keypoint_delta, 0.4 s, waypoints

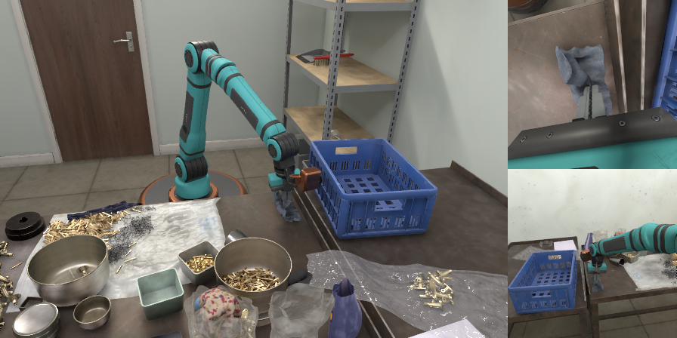R 122 725 1094, 10 99 2, 98 -11 19, 2. Camera 1511, 0 47 88, 100 -1 0

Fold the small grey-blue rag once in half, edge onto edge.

R501501500477501496520497505
